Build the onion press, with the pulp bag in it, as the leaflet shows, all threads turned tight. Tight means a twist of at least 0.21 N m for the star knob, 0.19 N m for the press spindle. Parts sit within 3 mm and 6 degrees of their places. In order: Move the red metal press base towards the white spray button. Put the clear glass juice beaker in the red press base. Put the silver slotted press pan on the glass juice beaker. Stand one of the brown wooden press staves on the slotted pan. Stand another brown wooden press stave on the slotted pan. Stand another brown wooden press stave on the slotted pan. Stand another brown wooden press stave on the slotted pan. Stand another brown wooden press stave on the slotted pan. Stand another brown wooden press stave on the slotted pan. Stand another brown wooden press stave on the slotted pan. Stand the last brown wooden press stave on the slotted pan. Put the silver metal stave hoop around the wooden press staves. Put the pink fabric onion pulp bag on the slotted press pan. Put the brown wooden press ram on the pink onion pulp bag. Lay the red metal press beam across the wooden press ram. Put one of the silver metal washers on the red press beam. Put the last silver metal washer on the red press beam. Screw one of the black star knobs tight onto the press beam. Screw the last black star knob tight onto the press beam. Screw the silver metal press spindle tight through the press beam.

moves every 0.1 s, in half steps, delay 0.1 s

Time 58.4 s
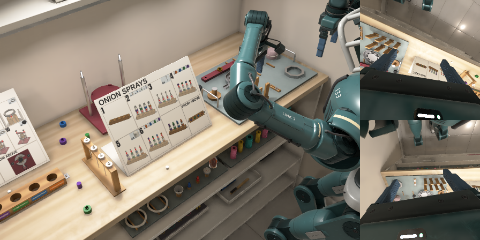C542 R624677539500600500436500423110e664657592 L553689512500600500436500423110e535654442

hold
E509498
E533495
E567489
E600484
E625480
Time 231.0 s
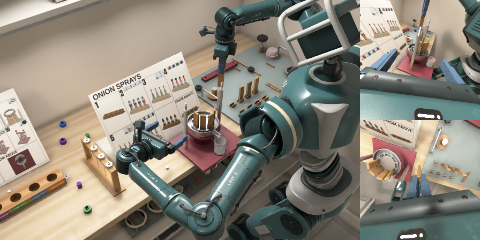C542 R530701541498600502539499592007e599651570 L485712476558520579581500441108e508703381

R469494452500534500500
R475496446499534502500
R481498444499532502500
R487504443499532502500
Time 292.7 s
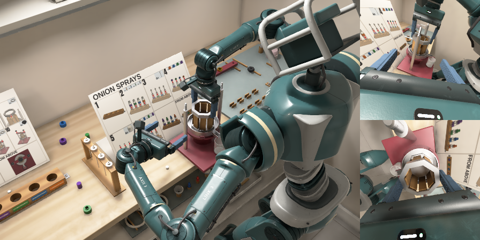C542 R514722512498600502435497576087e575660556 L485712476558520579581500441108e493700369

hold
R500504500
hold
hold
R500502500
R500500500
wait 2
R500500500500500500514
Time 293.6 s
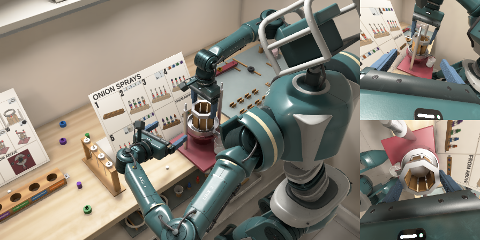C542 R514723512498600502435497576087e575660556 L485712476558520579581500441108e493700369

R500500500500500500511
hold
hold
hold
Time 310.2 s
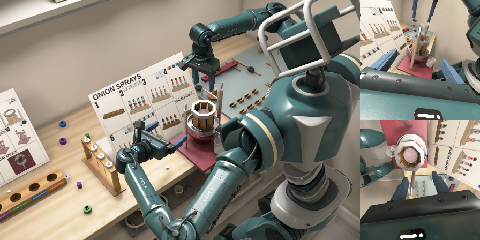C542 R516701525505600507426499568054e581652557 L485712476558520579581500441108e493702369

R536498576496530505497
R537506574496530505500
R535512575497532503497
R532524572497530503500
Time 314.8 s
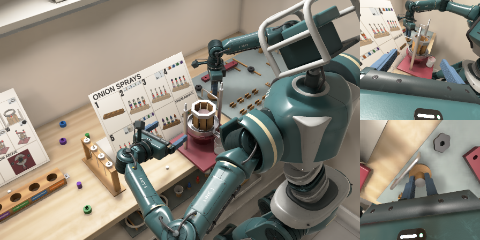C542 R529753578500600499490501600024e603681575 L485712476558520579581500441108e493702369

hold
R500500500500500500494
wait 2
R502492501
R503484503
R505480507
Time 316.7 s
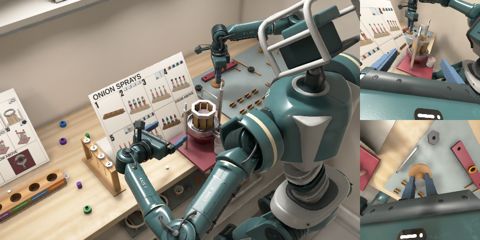C542 R533733578500600500490500599023e608671576 L485712476558520579581500441108e493702369

R506430458500494500500
R502436450498494499500
R494442444498494499500
R485446442500492500500
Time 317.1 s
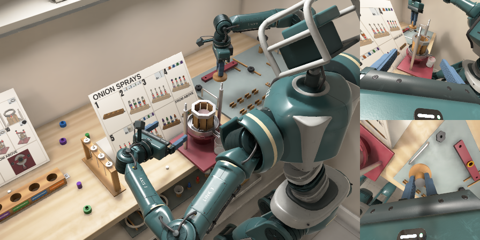C542 R533719568500600499486501599023e609664575 L485712476558520579581500441108e493702369

R472452439500490500500
R462456438500492500500
R456460433500492500500
R456464433500492500500e447472470
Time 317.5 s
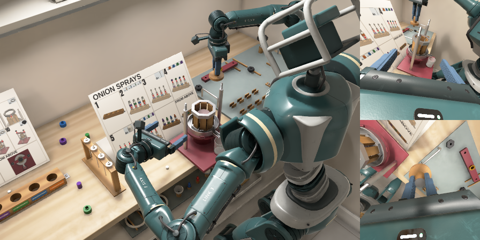C542 R526709555500600500479500598023e600659571 L485712476558520579581500441108e493702369

R455472432500490500500
R456478431500492500500
R456484428502492501500
R458490427502492501500
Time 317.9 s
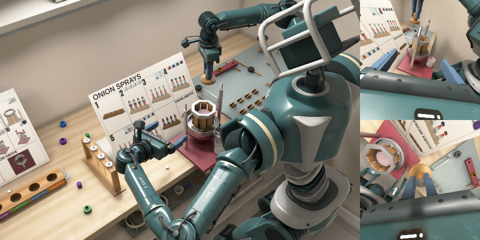C542 R517704540500600500473500596023e588655563 L485712476558520579581500441108e493702369

R463496426502494504500
R470500426502494504500
R483504426502494501500
R497506428
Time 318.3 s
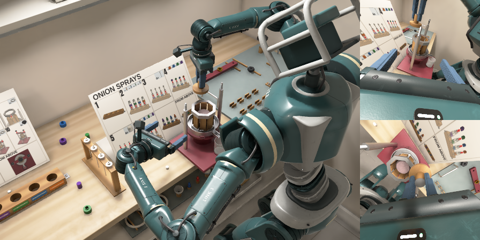C542 R511704524499600502469498595023e579653556 L485712476558520579581500441108e493702369

R509512438
R516518451
R514526467499500502500
R509530479
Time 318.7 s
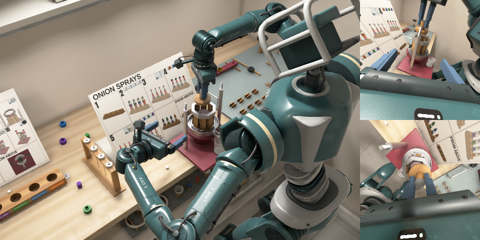C542 R513708513498600502468498595023e577653554 L485712476558520579581500441108e493702369

R505520491
hold
R500500500
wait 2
R500502500
R500504500
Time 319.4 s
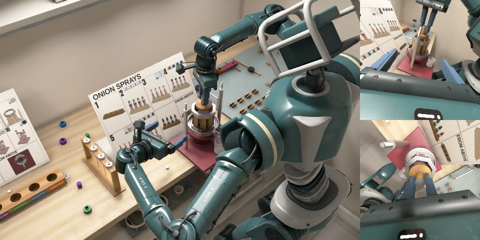C542 R514710512498600501468498595023e577655554 L485712476558520579581500441108e493702369

R500506500
R500508500
R500512500
R500512500
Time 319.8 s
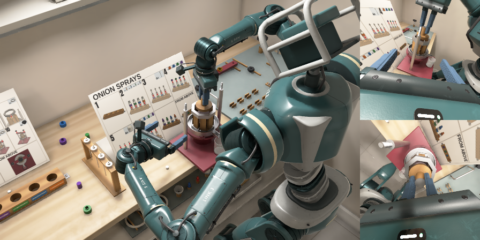C542 R514712512498600502468498595023e576655554 L485712476558520579581500441108e493702369

R500512500
R500510500
R500510500
R500508503
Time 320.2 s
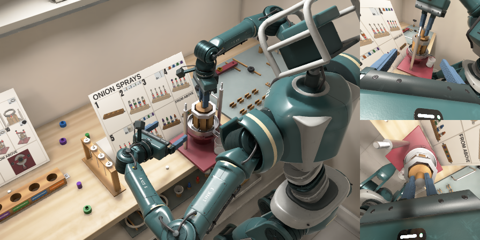C542 R514714512498600502468498595023e576656555 L485712476558520579581500441108e493702369

R500508503
hold
R500502500
hold
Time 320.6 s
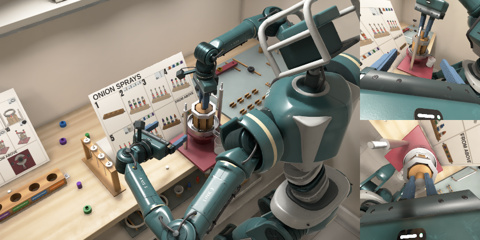C542 R514716512498600502468498595023e576657555 L485712476558520579581500441108e493702369

hold
R500502500
R500504500
R500506500
R500506500
R498508499
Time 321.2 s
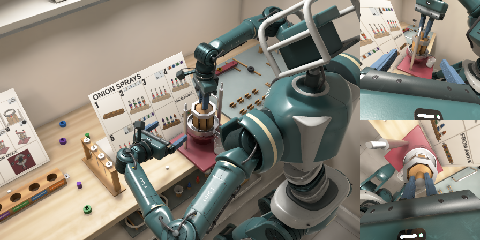C542 R514717512498600502468498595023e576658555 L485712476558520579581500441108e493702369

R498508499
R500508500
R500506500
R500504500
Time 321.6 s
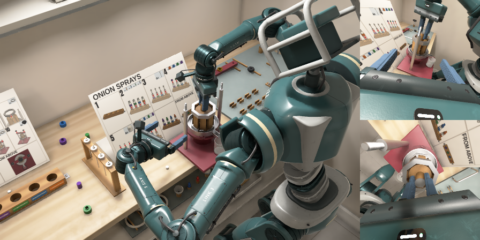C542 R514719512498600502468498595023e576658555 L485712476558520579581500441108e493702369

R500504500
hold
hold
hold
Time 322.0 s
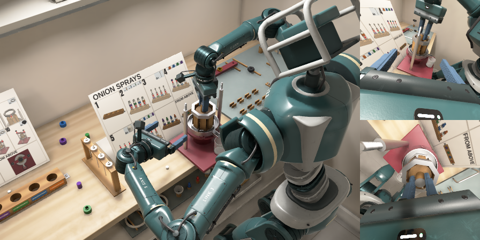C542 R514719512498600501468498595023e576659555 L485712476558520579581500441108e493702369

R500500500
R500502500
R500504500
hold
R500502500
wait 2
R500502500500500500515
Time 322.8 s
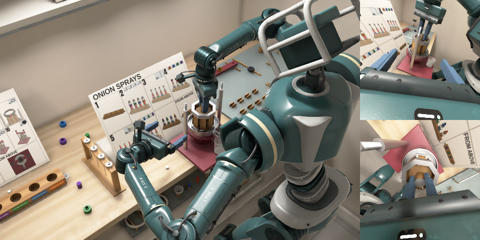C542 R514720512498600502468498595023e576659555 L485712476558520579581500441108e493702369

R500502500500500500510
R500500500
hold
hold
hold
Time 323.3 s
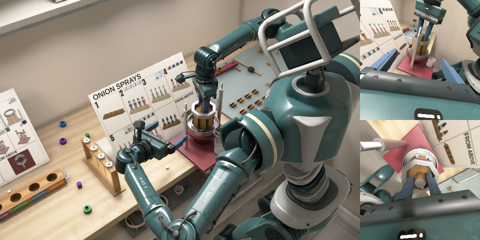C542 R514720512498600502468498595033e576659555 L485712476558520579581500441108e493702369

R500480503
R501460506500500500505
R500444510500498500500
R499438517498496499500
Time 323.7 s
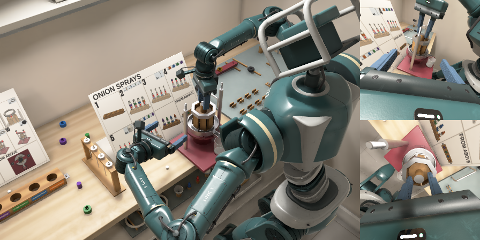C542 R514714513498600502468498595038e576657555 L485712476558520579581500441108e493702369

R500438531497496497500
R506444543495494496500
R515458558497494497500e532484518
R524474569500494497503
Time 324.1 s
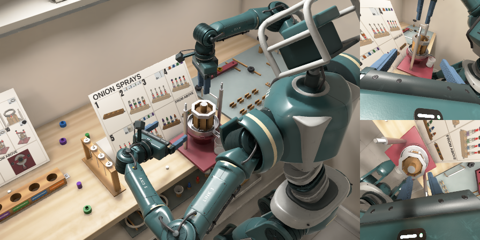C542 R515701522500600499464501593038e582652557 L485712476558520579581500441108e493702369

R532490578501494498500
R537498582500494500500
R537502584500494500500
R537504584500494500500
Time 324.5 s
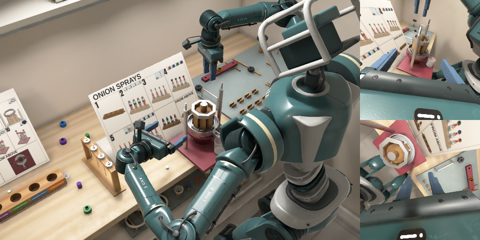C542 R522700539500600499460501592041e592653565 L485712476558520579581500441108e493702369

R536510583501494498500
R532514581501492498503
R527522578501492498500
R524528581501492498500
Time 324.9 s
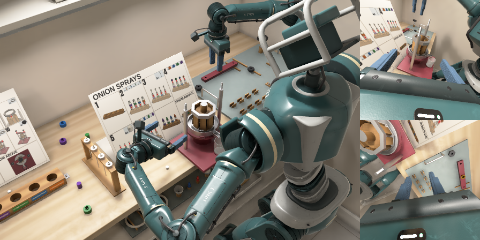C542 R529703556501600500455501589044e602657571 L485712476558520579581500441108e493702369

R521536582501492498500
R520538580501492498500
R518540579501492498500
R520538580501492498505
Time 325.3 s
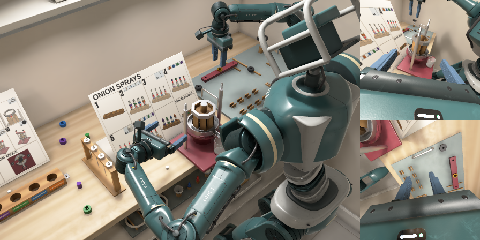C542 R533710573502600500450501586044e607663574 L485712476558520579581500441108e493702369

R521538579503492500500
R522538580503492500500
R522538577501492498500
R521538579501492498500
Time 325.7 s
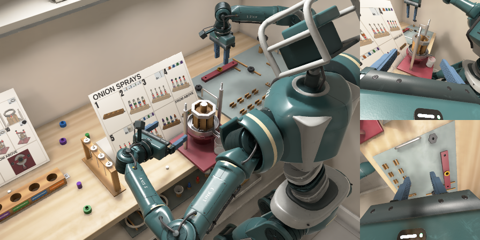C542 R538719590503600501445501583049e610668576 L485712476558520579581500441108e493702369

R518542579501492498500
R515546577501492498503
R506550569
R495556566503496500497
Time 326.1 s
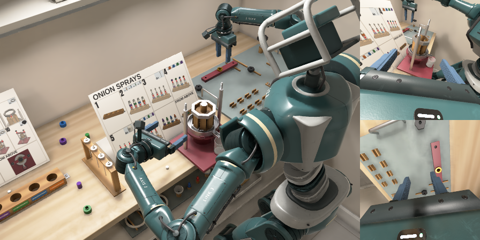C542 R540728606504600501440501580052e608673576 L485712476558520579581500441108e493702369

R489562558
R485564550
R483564543
R482560535
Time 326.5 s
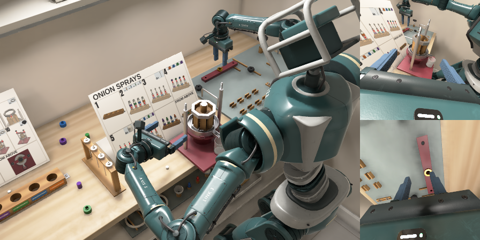C542 R538742617504600502440501580048e598681573 L485712476558520579581500441108e493702369

R485554524
R490546515
R494528508500500500503
hold
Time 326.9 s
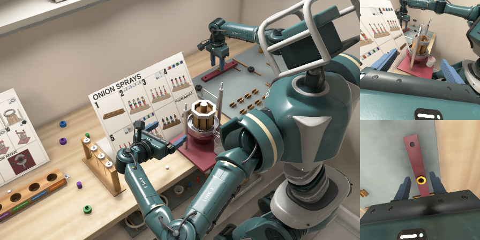C542 R536751621504600502440501580049e589687569 L485712476558520579581500441108e493702369

R498500499502500501497
hold
R502500501500502500500
hold
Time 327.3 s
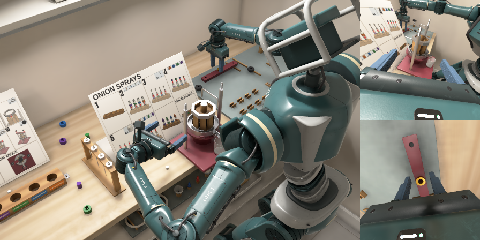C542 R536751621504600502440500580046e589687569 L485712476558520579581500441108e493702369

R498500499
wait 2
R498504499500500500503
R498510499500500500497
R498518499
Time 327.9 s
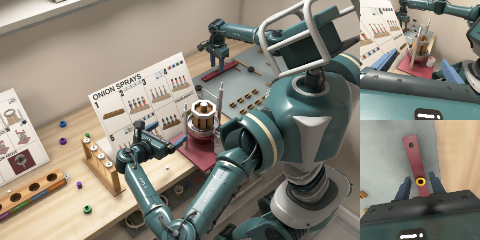C542 R536751621504600502440501580049e589688569 L485712476558520579581500441108e493702369

R500520500500498500494
R501522498
R500524497
R500520497
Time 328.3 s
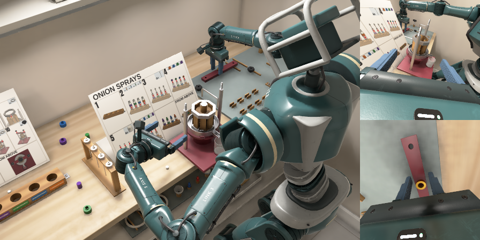C542 R536756620504600502439501579042e588690568 L485712476558520579581500441108e493702369

R498512499
R500506500
R500504500500500500503
hold
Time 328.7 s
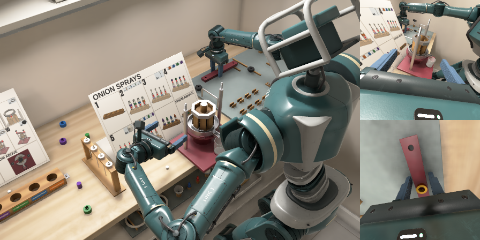C542 R536758620504600502439501580042e587691568 L485712476558520579581500441108e493702369

hold
R500500500500500500496
hold
hold
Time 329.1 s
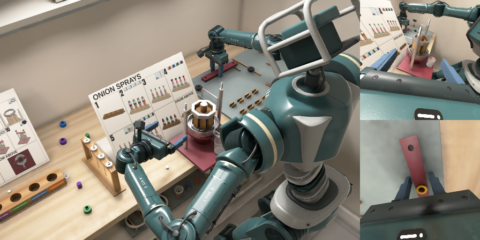C542 R536758620504600502439501580041e587691568 L485712476558520579581500441108e493702369

hold
R500498500500500500460
hold
R500500500
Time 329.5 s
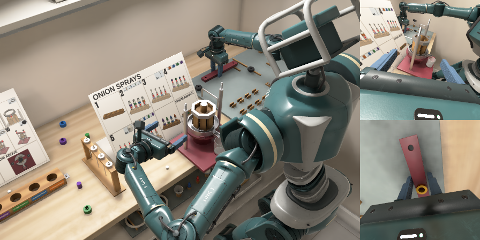C542 R536758620504600502439501580030e587691568 L485712476558520579581500441108e493702369

hold
hold
hold
R501482498
R503462497
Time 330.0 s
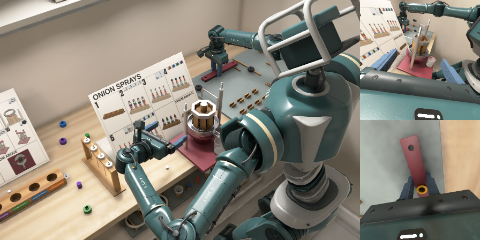C542 R536758620504600502439501579030e588691568 L485712476558520579581500441108e493702369

R505442494
R510432488
R515428481
R517428473
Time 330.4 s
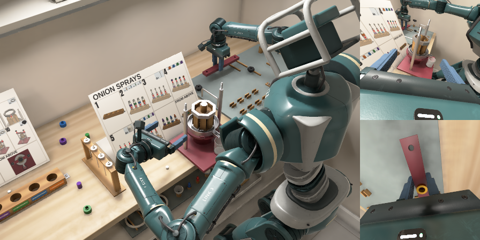C542 R537747618504600502439501580030e594685572 L485712476558520579581500441108e493702369

R516430464e553454517
R514432457500498500500 Le500500500
R510436449e544460510
R508444442500498500500 Le500512500
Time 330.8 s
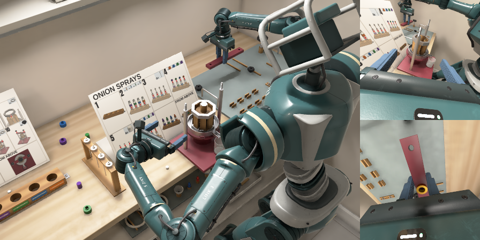C542 R541733609504600502439500579030e608676576 L485712476558520579581500441108e493701369

R504440438500498503500e534460502
R507450434499498502500
R505442434499496502500
R505446434499496502500
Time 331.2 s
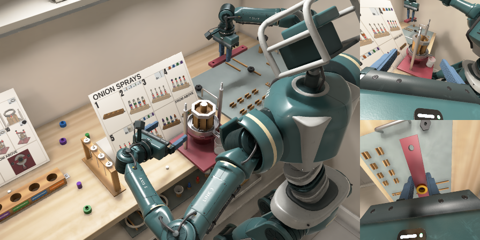C542 R542721596502600502437499578030e615669577 L485712476558520579581500441108e493702369

R505444434
R505444434502498501500
R503444436502498501500
R503446436500498503500
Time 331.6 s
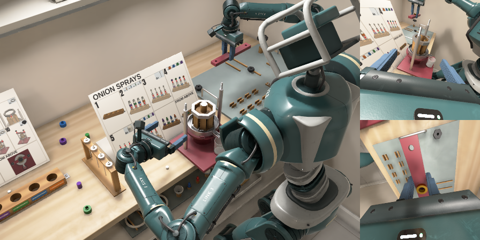C542 R543711582500600503436498577030e618664576 L485712476558520579581500441108e493702369

R501450436499496502500
R496454435
R489462431500498500500
R480468430
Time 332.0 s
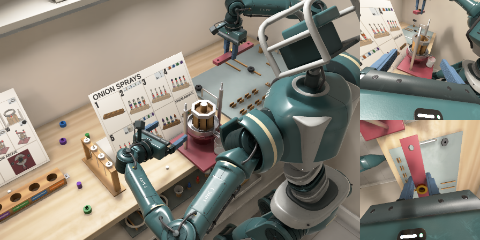C542 R543702570499600502435498576030e618660575 L485712476558520579581500441108e493702369

R473474429e465474487
R468476428
R467476427
R468478425
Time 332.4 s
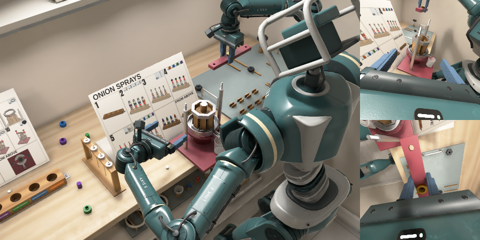C542 R536697553499600502435498576030e609654572 L485712476558520579581500441108e493702369

R470476426
R470476429
R467478429
R466482428e452476466
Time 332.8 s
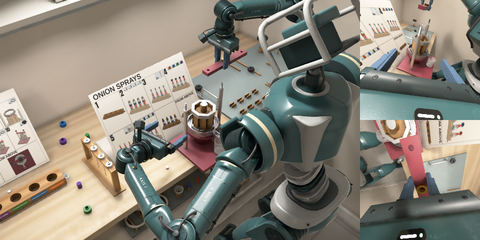C542 R530693538499600502435498576030e598650566 L485712476558520579581500441108e493702369

R464484430
R462488430
R456492433
R453498434
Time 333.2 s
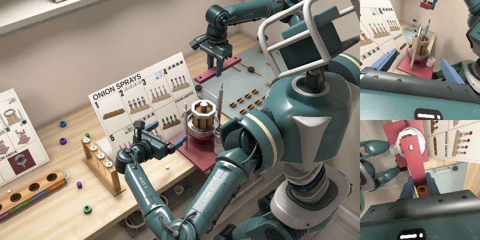C542 R521691523499600502435498576030e587647558 L485712476558520579581500441108e493702369

R455502438
R459506446
R466514457
R475524467
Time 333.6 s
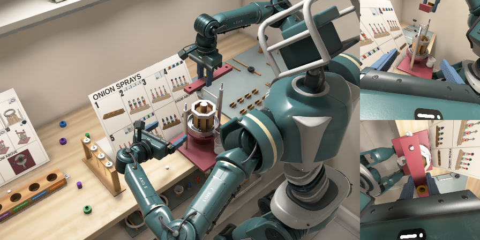C542 R513692512499600502435498576030e579646551 L485712476558520579581500441108e493702369

R485528480
R492528491
R498518496
hold
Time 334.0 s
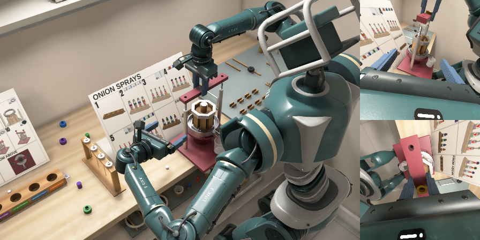C542 R510699508499600502435498576030e574650548 L485712476558520579581500441108e493702369

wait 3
R500498500
R500500500
R501502498
R501502498
